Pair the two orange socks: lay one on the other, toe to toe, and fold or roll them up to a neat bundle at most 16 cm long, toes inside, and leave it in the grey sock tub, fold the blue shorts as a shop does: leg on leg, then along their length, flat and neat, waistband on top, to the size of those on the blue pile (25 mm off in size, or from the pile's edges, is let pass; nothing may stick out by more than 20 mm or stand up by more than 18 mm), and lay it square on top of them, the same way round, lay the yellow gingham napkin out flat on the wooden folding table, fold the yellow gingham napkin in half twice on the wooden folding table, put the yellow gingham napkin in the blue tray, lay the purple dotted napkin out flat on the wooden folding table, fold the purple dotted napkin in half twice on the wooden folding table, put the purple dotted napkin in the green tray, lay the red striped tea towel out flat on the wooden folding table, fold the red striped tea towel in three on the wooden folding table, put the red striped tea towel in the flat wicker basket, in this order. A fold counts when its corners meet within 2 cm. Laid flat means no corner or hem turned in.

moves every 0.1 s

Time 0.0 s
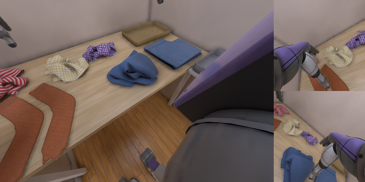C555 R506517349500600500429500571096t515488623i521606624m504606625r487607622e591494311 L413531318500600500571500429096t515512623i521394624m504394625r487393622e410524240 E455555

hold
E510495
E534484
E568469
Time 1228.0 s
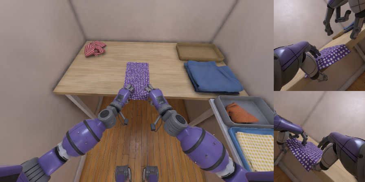C554 R517617325478576561474435571059t515509625i523584625m506584625r490540566e588594226 L489629334525576560471565430069t515495624i524411625m506411625r490460566e419596236 E500554

L487500496
L486500496
L486500495
L486500496e491496493
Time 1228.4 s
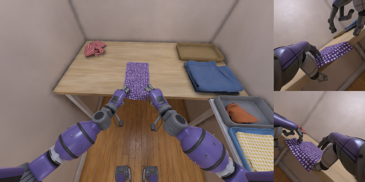C554 R517617325478576561474435571059t515509625i523584625m506584625r490540566e588594226 L483629332525576560471565430069t515495624i524411625m506411625r490460566e415595233 E500554

L489501496e493497493
L491503497e496498493
L493503498e499499494
L496505498e501501494
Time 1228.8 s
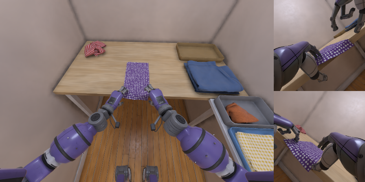C554 R517617325478576561474435571059t515509625i523584625m506584625r490540566e588594226 L480630331525576560471565430069t515495624i524411625m506411625r490460566e413594230 E500554

L498506498e503502495
L498505499e503502496
L499503499e502501497
Le501501498
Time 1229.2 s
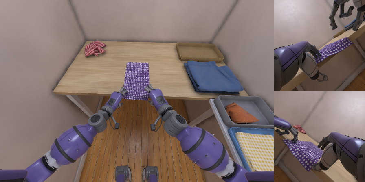C554 R517617325478576561474435571059t515509625i523584625m506584625r490540566e588594226 L479632331525576560471565430070t515495624i524411625m506411625r490460566e414595228 E500554

hold
hold
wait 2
L500500499
L500500498
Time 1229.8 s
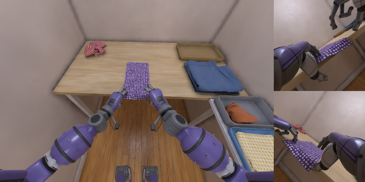C554 R517617325478576561474435571059t515509625i523584625m506584625r490540566e588594226 L479632330525576560471565430070t515495624i524411625m506411625r490460566e414595228 E500554

L500500497
L500500497
L500500496
L500500496
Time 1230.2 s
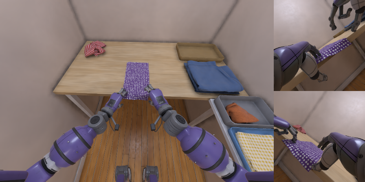C554 R517617325478576561474435571059t515509625i523584625m506584625r490540566e588594226 L479631329525576560471565430070t515495624i524411625m506411625r490460566e414595227 E500554

L499500497
L500500497
L500499498e499499499
L500497498e498499500
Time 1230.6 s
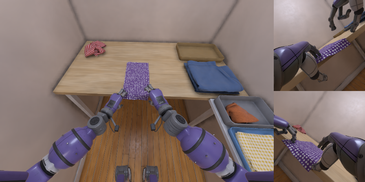C554 R517617325478576561474435571059t515509625i523584625m506584625r490540566e588594226 L479631328525576560471565430070t515495624i524411625m506411625r490460566e414594225 E500554

L500495499e496498502
L501495499e495497503
Le497498503
hold
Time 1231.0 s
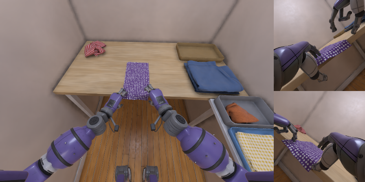C554 R517617325478576561474435571059t515509625i523584625m506584625r490540566e588594226 L479630327525576560472565430070t515495624i524411625m506411625r490460566e412593226 E500554

L500500500
hold
Rt500498500i500503500m500502500
R499503500t500495500i500506500m500505500 L501501501
R498506500 L502501503
R496510500 L504501505
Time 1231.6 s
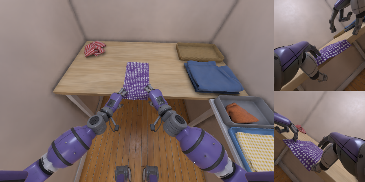C554 R517618325478576561474435571068t515505625i523589625m506588625r490540566e587595226 L480630328525576560471565430070t515495624i524411625m506411625r490460566e412594227 E500554

R495513500501499501500 L504501506500501500500
R495514501 L504501507
R495514502500499500500 L504501506
R494514503 L505501506
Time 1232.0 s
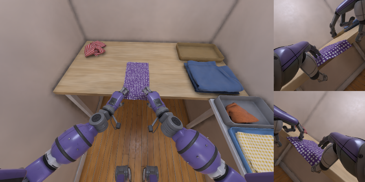C554 R515624326477575561473434570070t515505625i523590625m506589625r490540566e583597224 L482630331525576560471565430070t515495624i524411625m506411625r490460566e414594230 E500554

R494514504 L505501506
R495512506 L504501505
R496511507e493503506 L504500504
R496509508e494502508 L503500505
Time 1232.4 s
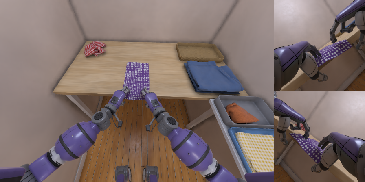C554 R512629328477575561473434570070t515505625i523590625m506589625r490540566e578599225 L483630333525576560471565430070t515495624i524411625m506411625r490460566e415595232 E500554

R496506509e494502508 L503500505
R496503510e495502509 L503500505500501500500
R497501510e497501510 L502500505
R497500511e498501510 L502500505
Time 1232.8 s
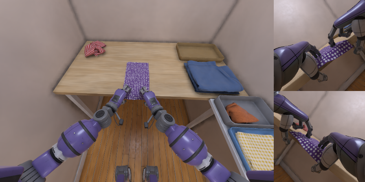C554 R511631332477575561473434570070t515505625i523590625m506589625r490540566e576600228 L485631335526576560470565430070t515495624i524411625m506411625r490460566e416595234 E500554

R498500511e498501510 L502500505
R498500508e498500508 L502500504
R499499506e499499506
Re500500503 L501500501
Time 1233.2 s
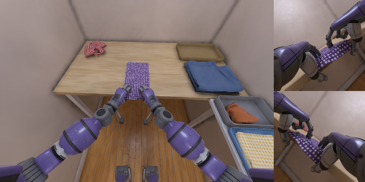C554 R510631336477575561473434571070t515505625i523590625m506589625r490540566e575600232 L485631337526576560470565430070t515495624i524411625m506411625r490460566e417595236 E500554

hold
hold
hold
hold
R500497499t500502500i500496500m500497500 L499497499t500496500i500503500m500503500
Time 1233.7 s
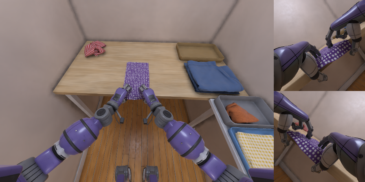C554 R510630336477575561473434571069t515505625i523589625m506589625r490540566e575600232 L485630337526576560470565430069t515495624i524411625m506411625r490460566e417595236 E500554

R500495498t500507500i500490500m500492500 L499494498t500491500i500509500m500508500
R501493497t500511500i500487500m500488500 L499493498t500487500i500513500m500512500
R501494497t500511500i500493501m500489500 L498494498t500494500i500507500m500508500
R501494497t500508500i500495501m500495500 L499494498t500495500m500502500r500500499
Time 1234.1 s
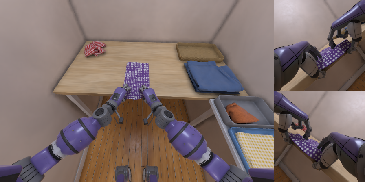C554 R510628335477575561473434571046t515516625i523578626m506576625r490540566e577600232 L485628336526576560470565430047t515484624i524422625m506422625r490460566e415594237 E500554

R501494498t500503500i500497500m500497500 L499494498t500501500i500502500m500502500r500499500
R501493498t500499500m500499500 L499494498t500497500i500503500m500504500r500500501
R501493498t500507499i500495499m500495499r500500499 L499494497t500495500m500503500r500501500
Rt501514497i500492499m500492498r500500497 Lt501486498i500506499m500506499r500500497
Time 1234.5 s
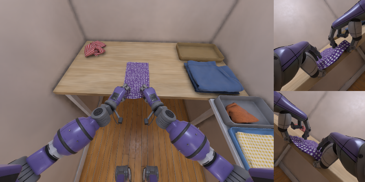C554 R511625334477575561473434570036t515521624i523572625m506572625r490540566e579599232 L484625335526576560470565430040t515480624i524425625m506425625r490460566e412593237 E500554

Rt500501500i500501500m500501500r500499500 Lt500499500i500501500m500501500r500500499
R500500500r500500501 Lr500500501
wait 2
Lm500499500
R500500499
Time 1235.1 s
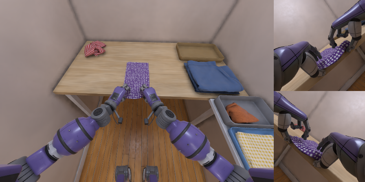C554 R511625334477575561473434570039t515520625i523574625m506574625r490540566e579599232 L484625335526576560470565430039t515480624i524426625m506426625r490460566e412593237 E500554

R500498497
R500497495
R500496495
R500496495
